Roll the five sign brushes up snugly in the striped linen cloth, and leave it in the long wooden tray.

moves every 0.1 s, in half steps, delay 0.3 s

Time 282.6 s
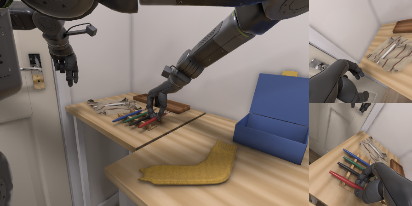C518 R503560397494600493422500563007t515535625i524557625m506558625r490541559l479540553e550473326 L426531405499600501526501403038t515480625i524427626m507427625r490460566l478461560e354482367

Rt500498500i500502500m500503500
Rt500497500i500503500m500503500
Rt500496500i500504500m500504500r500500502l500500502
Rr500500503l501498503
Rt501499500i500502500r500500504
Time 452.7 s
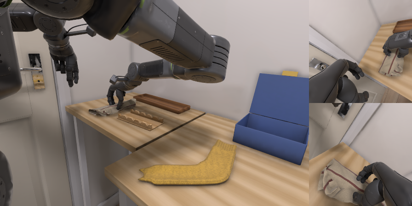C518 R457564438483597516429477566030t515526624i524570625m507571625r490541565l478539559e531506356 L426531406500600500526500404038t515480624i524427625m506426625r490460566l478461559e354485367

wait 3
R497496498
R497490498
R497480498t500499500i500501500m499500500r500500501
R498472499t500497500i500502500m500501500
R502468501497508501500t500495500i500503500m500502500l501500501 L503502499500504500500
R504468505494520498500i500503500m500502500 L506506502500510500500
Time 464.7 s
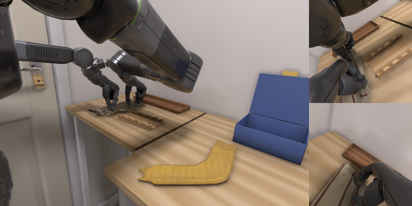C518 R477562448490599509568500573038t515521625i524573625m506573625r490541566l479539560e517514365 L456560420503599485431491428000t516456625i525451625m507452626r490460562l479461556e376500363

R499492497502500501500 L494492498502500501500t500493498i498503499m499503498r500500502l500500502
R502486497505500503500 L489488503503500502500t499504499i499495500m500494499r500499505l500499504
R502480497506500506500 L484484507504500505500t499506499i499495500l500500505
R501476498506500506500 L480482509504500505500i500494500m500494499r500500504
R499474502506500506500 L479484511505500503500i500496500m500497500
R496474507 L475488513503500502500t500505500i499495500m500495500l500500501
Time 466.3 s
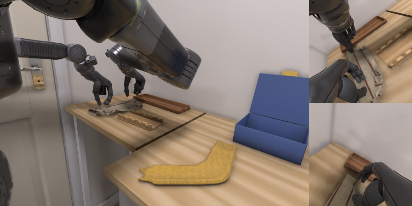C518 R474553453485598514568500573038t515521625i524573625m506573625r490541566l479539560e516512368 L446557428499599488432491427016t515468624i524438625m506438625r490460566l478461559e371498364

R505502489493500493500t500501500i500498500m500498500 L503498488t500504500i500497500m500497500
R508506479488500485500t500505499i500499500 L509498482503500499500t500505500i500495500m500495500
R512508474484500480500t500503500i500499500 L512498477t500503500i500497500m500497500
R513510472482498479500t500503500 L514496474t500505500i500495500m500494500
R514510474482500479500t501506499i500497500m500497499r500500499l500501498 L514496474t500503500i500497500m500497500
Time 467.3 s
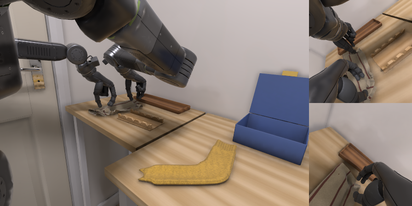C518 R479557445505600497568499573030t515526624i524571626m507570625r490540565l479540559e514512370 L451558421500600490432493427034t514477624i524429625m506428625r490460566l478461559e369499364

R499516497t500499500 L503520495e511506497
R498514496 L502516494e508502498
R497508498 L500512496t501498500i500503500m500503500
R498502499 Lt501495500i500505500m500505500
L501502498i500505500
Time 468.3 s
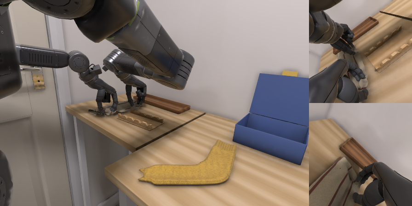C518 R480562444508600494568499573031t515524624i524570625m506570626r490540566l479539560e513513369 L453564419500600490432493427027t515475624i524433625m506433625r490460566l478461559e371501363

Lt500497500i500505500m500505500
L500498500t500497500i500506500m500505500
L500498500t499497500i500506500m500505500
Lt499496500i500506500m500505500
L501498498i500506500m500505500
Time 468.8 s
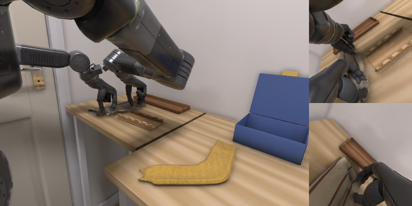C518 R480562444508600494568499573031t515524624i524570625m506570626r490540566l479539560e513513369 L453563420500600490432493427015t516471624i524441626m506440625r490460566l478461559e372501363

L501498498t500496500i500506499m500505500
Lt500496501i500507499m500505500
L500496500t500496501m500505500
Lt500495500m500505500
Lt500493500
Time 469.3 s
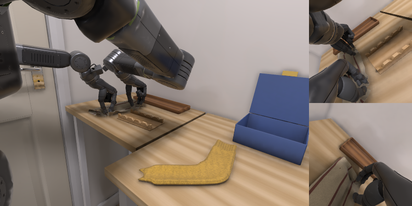C518 R480562444508600494568499573031t515524624i524570625m506570626r490540566l479539560e513513369 L454564420500600490432493427002t515466624i524450625m506448626r490460566l478461559e372501363

Lt500491499
Lt501492498i499502499m500504498
Lt501487495i498504498m499507496r500500498l501500499
Lt502481493i497507497m499510494r500500497l501500497
Lt502480493
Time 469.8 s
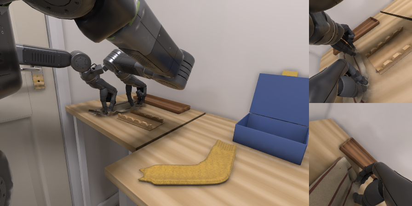C518 R480562444508600494568499573031t515524624i524570625m506570626r490540566l479539560e513513369 L454564421500600490432493427000t515463626i524453625m507450627r490460566l478461559e373501363

Lm498509495r500500497
Lr500500497l500500498
R499498497498500499500 Ll500500498
R499502497 Lr500500497l500499498
R498504499 Ll501499498
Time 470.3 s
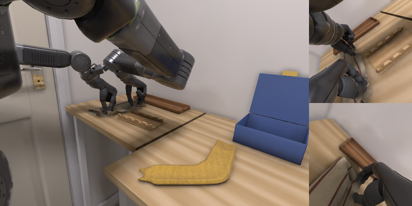C518 R480562444508600494568499573031t515524624i524570625m506570626r490540566l479539560e513513369 L454564421500600490432493427000t514464626i523454624m507452626r490460562l479461557e373501363

R498506499 Lr500499497l500499498
R499508497501500498500 Ll500499498
R499510497 Lr499499498l500500498
R499512497 Lr499499498l500499498
R498510499
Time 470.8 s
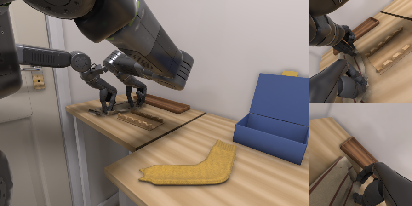C518 R480564444508599493568499574031t515524624i524570625m506570626r490540566l479539560e512514370 L454564421500600490432493427000t513463625i523455624m506452626r491459558l479459553e373501363

R498508496 Lr500499499
R498508496 Lr500498499
hold
hold
hold
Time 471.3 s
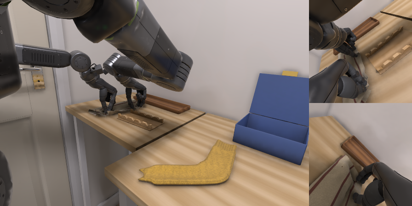C518 R480566444509599494568498573031t515524624i524570625m506570626r490540566l479539560e512515369 L454563420500600490432493427000t513463625i523455624m506452626r490458556l478458551e373501363

Rt501501500i500499500m500498500
R495506492497500501500t500505500i500496500m500494500
R494506491e502498501
R492508490i500495500m500494500e502498501
R492508490t500504500i500495500m500494500
R491508487t500504500i500494500m500494500
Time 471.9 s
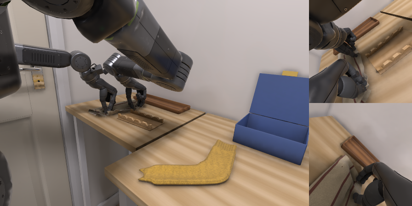C518 R480566444508599494568499573029t515525624i524569625m506568626r490540566l479539560e512515369 L454563420500600490432493427000t513463625i523455624m506452626r490457556l478458551e373501363

R491508487i500493499m500494499
R491508487t500504500i500493499m500494499
R493510489t500504500i500493499m500495500
R493508489t500504500m500496500
R493508489t500504500i500495500m500495500
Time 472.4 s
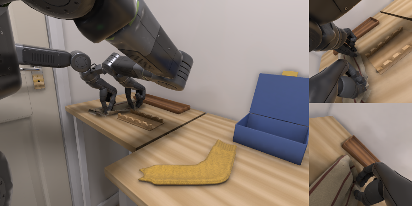C518 R479565443509599494568498573016t515532624i524567626m506558625r490540566l479539560e512514370 L454563420500600490432493427000t513463625i523455624m506452626r490457556l478458551e373501363

R492508490t500504500i500495500m500495500
Rt500504500i500495500m500495500
Rt500504500i500494500m500496500
R495504492t500505500i500494500
R494498494t500506500i500494500
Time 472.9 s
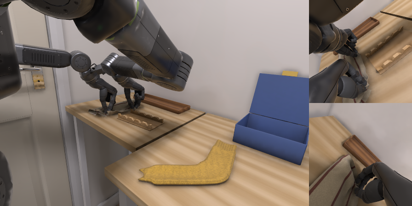C518 R478565442508599494568499573003t515537624i524560626m506551625r490540566l479539560e512515369 L454563420500600490432493427000t513463625i523455624m506452626r490457556l478458551e373501363

R495492497t500507500i500493500
R493486500t500508499i499493499
R491480504t500507498i499497499m499496498
R491480504t501512496i498494498m499494497r500501499l500500499
R493486503t501518494i497491497m499492496r500500497l500500497
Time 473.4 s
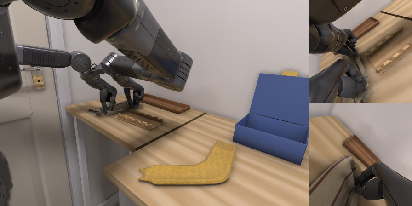C518 R478565442508599493568499573000t515540626i525553626m507550627r490540566l479539560e512515370 L454564421500600490432493427000t513463625i523455624m506452626r490457556l478458551e373501363

Rt502520493i497490496m499491495 L498498496
Rr500500497l501500497
R499496497i497490496r500500497l501501498
Rl501501498
Rr500500497l500500498
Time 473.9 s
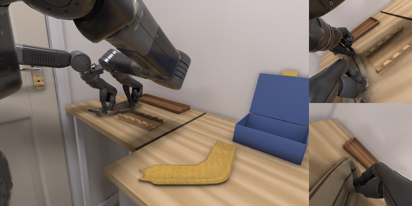C518 R476562443508599493568500573000t515542626i524552626m506547626r491540563l479540557e511514371 L454563420500600490432493427000t513462625i523455624m506452626r490457556l478458551e373501363

Rl500500498
Rr499500497l500500498
Rr499501498l500501498
Rl500501498
Rr500501499
Rr500501499l500501499
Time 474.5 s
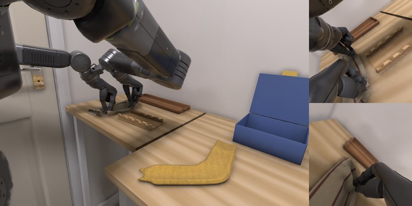C518 R476562443508599493568500573000t515542626i525552626m506547626r490540558l479540553e511514371 L454564420500600490432493427000t513462625i523455624m506452626r490457556l478458551e373501363

Rr500501499
Rr500501499
Rr500502499
hold
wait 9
R497494498 L497492498503500499500
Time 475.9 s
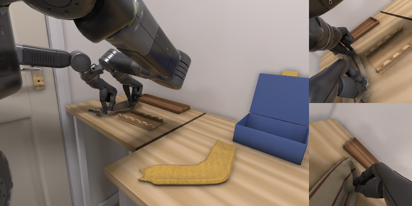C518 R476562443508599493568500573000t515542626i525552626m506547626r490543556l478542551e511514371 L454564420500600490432493427000t513462625i523455624m506452626r490457556l478458551e373501363

R496488500 L496488500
R493480503502500501500 L493478503505500496500
R492474505 L491472504506500494500
R490470505502500501500 L489466507506500494500
R489466507502500504500 L487466506505500496500
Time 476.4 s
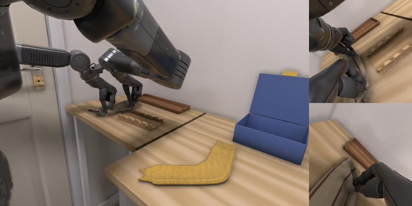C518 R476561443508599493568500573000t515542626i525552626m506547626r490543556l478542551e511514371 L453562421501600491432494427000t514462625i523455624m505452626r490457556l478458551e372501364

R485464512 L485464509506500499500
R483460515504500505500 L483464513
R478460517504500505500 L480462516503500502500
R478462517504500505500 L477464518503500502500
R474464519505500503500 L475468517503500502500
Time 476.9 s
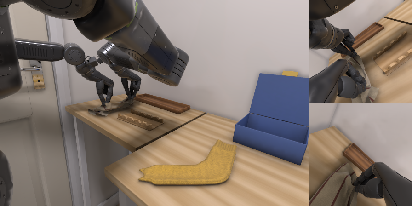C518 R473554446506600494568500573000t515542626i525552626m506547626r490543556l478542551e509512373 L451555423504600496432500427000t514462625i523454624m505452626r490457556l478458551e367499365

R472468522505500503500 L474472519505500503500
R471474524505500503500 L473476521
R473478523e477486518 L476480520502500504500
R478484517503500502500 L479484515e500482504
R484488511 L486488510502500501500e501486503
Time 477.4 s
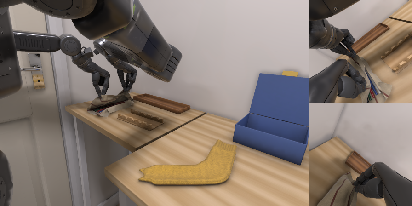C518 R467546451502600498568500573000t515542626i525552626m506547626r490543556l478542551e505509377 L445548428502600499432500427000t514462625i523454624m505452626r490457556l478458551e364495366

L491492504502500501500
R496494500 L496496500
hold
hold
hold
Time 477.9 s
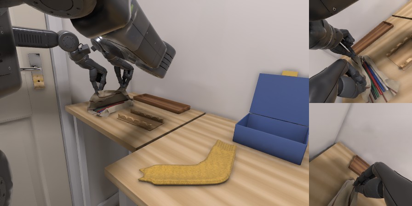C518 R464544455501600500568500573000t515542626i525552626m506547626r490543556l478542551e501507380 L442545432500600500432500427000t514462625i523454624m505452626r490457556l478458551e362492366

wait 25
R494498501 L494498501
R489500507502500501500 L489500507502500501500
R478500517 L479502515
R471502524502500504500 L473502521503500502500
R465504530 L467504526
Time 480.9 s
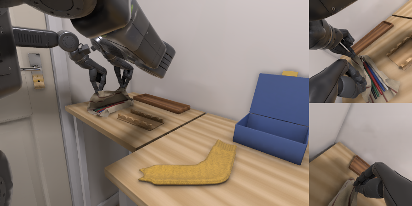C518 R463544455501600500568500573000t515542626i525552626m506547626r490543556l478542551e500507380 L441545432500600500432500427000t514462625i523454624m505452626r490457556l478458551e363492367

R464506531503500502500 L466506528503500502500
R462512530505500503500 L466510528503500502500
R463518529505500503500 L467516526502500504500
R467528526505500503500 L468524525502500504500
R470532526504500505500 L471530524504500505500
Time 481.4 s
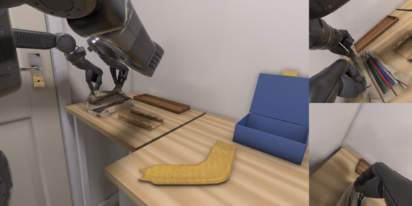C518 R456545462498600501568500573000t515542626i525552626m506547626r490543556l478542551e492507383 L434547439498600502432500427000t514462625i523454624m505452626r490457556l478458551e362492366

R472536522504500505500 L473532521
R476534520505500503500 L478532517503500502500
R479534515505500503500 L483532513
R485532509 L486530510
R490530505503500502500 L490526505
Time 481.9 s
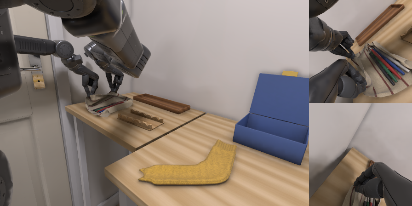C518 R448553469495600504568501573000t515542626i525552626m506547626r490543556l478542551e482508385 L427554445495600504432500427000t513462625i523454624m505452626r490457556l478458551e364495366

R493528503 L491524504
R494520501 L494516501
R496512500502500501500 L496512500
R498504499
hold
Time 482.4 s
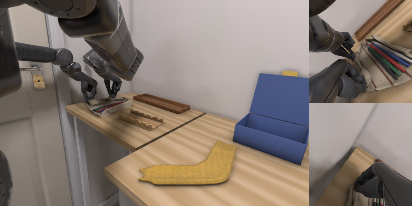C518 R445561472493600506568500573000t515542626i525552626m506547626r490543556l478542551e477511384 L425561448495600505432500427000t513462625i523454624m505452626r490457556l478458551e367499365

hold
hold
hold
hold
hold
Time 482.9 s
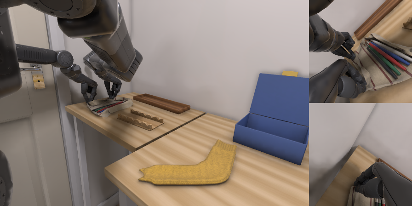C518 R445563472493600507568500573000t515542626i525552626m506547626r490543556l478542551e476511384 L425563448495600505432500427000t513462625i523454624m505452626r490457556l478458551e369500364

hold
hold
hold
hold
hold
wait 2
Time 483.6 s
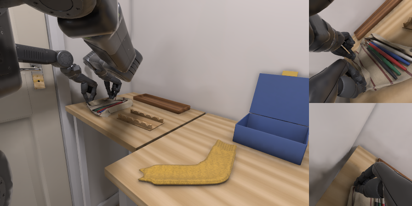C518 R445563472493600507568500573000t515542626i525552626m506547626r490543556l478542551e476511384 L424563448495600505432500427000t513461625i523454624m505452626r490457556l478458551e369500364

hold
hold
hold
hold
hold
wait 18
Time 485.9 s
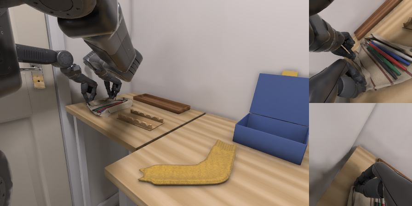C518 R445563472493600507568500573000t515542626i525552626m506547626r490543556l478542551e476511384 L425563448495600505432500427000t513461625i524454624m505452626r490457556l478458551e369500364

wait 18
Rm499493496
Rt501511496i498495498m500499498r500499502l501499501 Lt503489496i499500500m500502497r500501502l500501501
Rt500496499i499506500m501510500r500499504l501499503 Lt502502499i501489502m501491499r500502506l500501503
Rt500487499i499508499m501517500r500497507l501498507 Lt502511499i501481501m501486499r500501506l501503506
Rt500486499i499514500m500514500r500498508 Lt501513500i501481500m501483500r500502508l501502507
Rt500486499i499511499m500511500r500499505l500499504 Li500486499
Rt500493500i500506500r500500502l500499502 Li500494499m500494500
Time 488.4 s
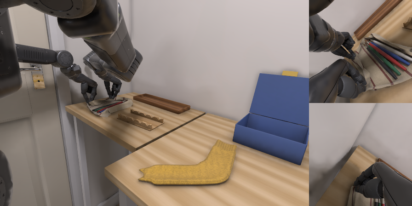C518 R445563472493600507568500573000t515543625i525554626m506550625r490542558l479541552e476511384 L424563448495600505432500427000t514461624i523452625m506449625r490458558l478459552e369500364

Rt500497500r500500501 Lt500501500m500499500l500500501
Rr500500501l500500501 Ll500500501
hold
hold
L498496496
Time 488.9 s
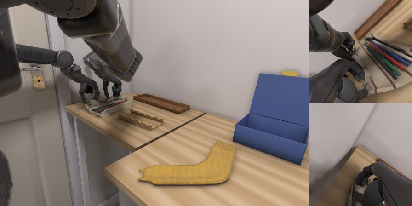C518 R445563472493600507568500573025t515527624i524566626m506566625r490540566l479539559e476511384 L425563448495600505432500427024t515473624i524434625m507433625r490460566l479461559e369500364

R499494497
R499490497 L498492496
R498484499t500499500i500501500m500501500 L498486496t500501500i500499500m500499500
R497476498 L498476496
R499470497t500498500i500502500m500502500 L499468494t500502500i500498500m500498500
R505464492 L505464489
R515464484500498500500t500497500i500503500m500503500e535490501 L516464479499498497500t500503500i500497500m500497500
R530468471502496501500 L531468463498494496500e480482506
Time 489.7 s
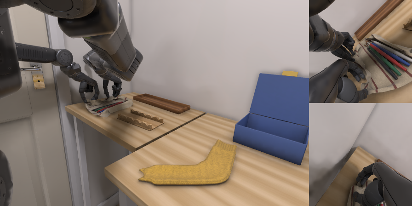C518 R445561472493600507568500573026t515526624i524567626m506567625r490540566l479539559e476510384 L424561448495600505432500427026t515474624i524433625m507433625r490460566l479461560e367499365

R545472462502494501500t500498500i500503500m500503500 L545472448496492495500t500503500i500497500m500497500e482482505
R553478453501492503500t500497500i500503500m500503500 L556478438496492495500t500503500i500497500m500497500
R558482449499490502500 L559484433494492494500
R555488450501492503500i500502500m500502500 L558492435496492495500
R551494452502492501500 L554498440498492496500
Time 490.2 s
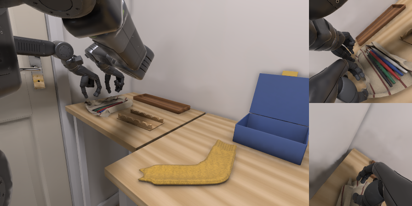C518 R450553468492599508566499575033t515523624i524570626m507571625r490540566l479539559e487510383 L430553442497600503434500425032t515477624i524430625m507429625r490460566l479461560e362495366

R546502453500492500500 L549506445498494499500
R545506455500492500500 L546512449498494499500
R543508458499494502500 L542514453498494499500e524506499
R539508461501494503500 L538512455500494500500e523504498
R529506469 L531508463500496500500e520502498
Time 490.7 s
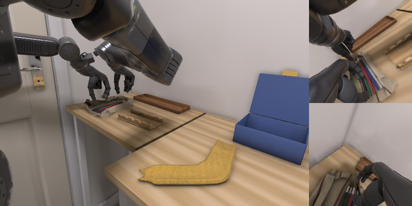C518 R463551456490599508561500579038t515521624i524573626m507573625r490540566l479539559e507512374 L444552428500600501439500421037t514479624i524427625m507427625r490460566l479461560e363495366

R519504477 L522504473
R507500488500498500500 L509502486
hold
hold
hold
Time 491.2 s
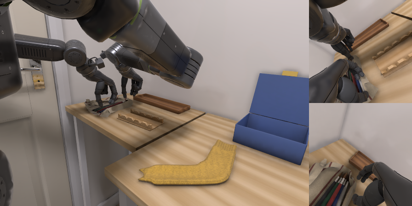C518 R472554448489599508558500582038t515521624i524573626m507574625r490540566l479539559e518512367 L453555418500600500442500418037t514479624i524427625m507427625r490460566l479461560e367497365

L499498497
hold
hold
L499498497
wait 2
R498506499496504495500t500502500i500498500m500499500 L499506497499496497500t501497500
R497518501491510487500t501506499i499496499m500497499r500500499l500500499 L497516498497494493500t501493499i499502500m500503500r500500499l500500499
R494534501487516480500t500504500i500495500m500495500r500500501l501500500 L496528500496492488500t500496500i500504500m500504500r500500501l501500500
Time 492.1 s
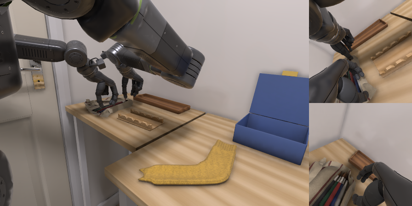C518 R472554448489599508557500582038t515521624i524573626m507574625r490540566l479539559e518512366 L453555418500600500442500418037t514479624i524427625m507427625r490460566l479461560e367497365

R493544503483518475500t500503500i500498500m500498500r499500500 L492534502495490485500t500497500m500504500
R493540503485516479500t500499501r500500501l500500501 L496534500496490488500i500504500m500503500r500500501
R494532501488512485500t500499500i500499500m500499500 L497528498498494492500t500497500i499500500r500500499
R498522499495506492500t500505499i500496499m500496499r500500499l500500499 L499520497t500500501i500501500r500500499e504528490
R499516497t500501500i500499500m499500500r500500499l501500500 L499516497t500497500i500501500m500501500e506528490
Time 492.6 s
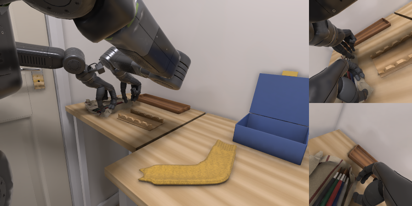C518 R472561448502600498565500576030t515525624i524569625m507570625r490540566l479539559e510514371 L453561418508600497447502415028t515474624i524431625m507431625r490460566l479461560e366501364

R500510496t500505499i500498499m500499499l500500499 L499512497t501492498i500504499m499504499r500499498l500500498
R499508497t501509498i499496499m500497499r500500497l500500497 L499508497t500501500i500501501m500500501r500500501l499500500
Rt501513497i499494499m500494499 L498508499m500499501r500500501
Rm500495499r500500497 Lt500506501l500500501
Rt500505499r500500497l501501498 Lt500507501m500497501
